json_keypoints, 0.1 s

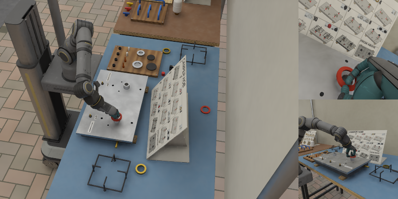R 372 -346 73, 1 24 -97, 96 -27 -6, 0, tips 15 30 91, 16 46 91, 5 38 54. Base. Camera 657 -1205 1229, -9 65 -76, 99 17 3
{"arm": {"points": [371.4, -374.2, 189.9, 362.8, -343.3, 73.8, 382.0, -348.7, 72.7], "thumb": [15.2, 29.5, 90.5], "index": [16.0, 45.6, 91.3], "middle": [5.4, 37.6, 54.1]}, "base": [0.0, 0.0, 0.000]}

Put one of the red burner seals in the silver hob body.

{"arm": {"points": [373.7, -374.6, 188.0, 363.2, -342.8, 72.4, 382.5, -348.1, 70.9], "thumb": [15.0, 33.5, 88.6], "index": [16.1, 43.1, 89.9], "middle": [5.4, 37.6, 54.0]}}
